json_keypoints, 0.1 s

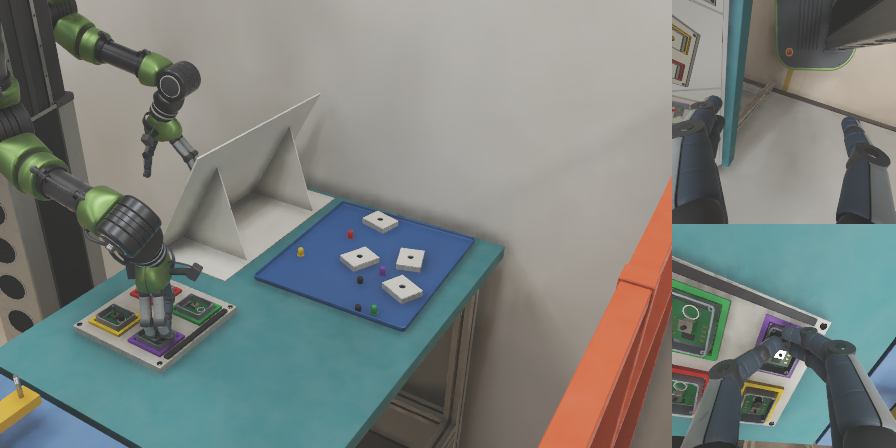R 321 -266 902, 10 -12 -99, 19 -97 14, 3, tips 0 -10 145, 12 7 145, -12 12 146. L 99 220 945, 12 -1 -99, -99 9 -12, 126, tips 0 75 145, 12 -74 147, -12 -74 147. Base. Camera 872 -1138 1695, -23 83 -50, 96 27 1
{"right": {"points": [308.9, -251.3, 1020.9, 318.8, -255.1, 900.8, 323.2, -277.1, 904.0], "thumb": [0.0, -10.5, 144.6], "index": [11.5, 6.7, 145.0], "middle": [-11.5, 11.8, 146.4]}, "left": {"points": [84.2, 221.2, 1064.0, 26.7, 226.1, 935.9, 171.2, 213.4, 954.0], "thumb": [0.0, 75.2, 145.4], "index": [11.5, -74.1, 146.5], "middle": [-11.5, -74.1, 146.5]}, "base": [0.0, 0.0, 0.000]}

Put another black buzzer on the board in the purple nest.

{"right": {"points": [308.9, -251.4, 1020.8, 318.7, -255.4, 900.8, 323.0, -276.7, 903.9], "index": [11.5, 7.7, 145.1], "middle": [-11.5, 12.4, 146.4]}, "left": {"points": [84.7, 220.9, 1064.1, 27.1, 226.0, 936.0, 171.6, 213.3, 954.0]}, "base": [0.0, 0.2, 0.000]}
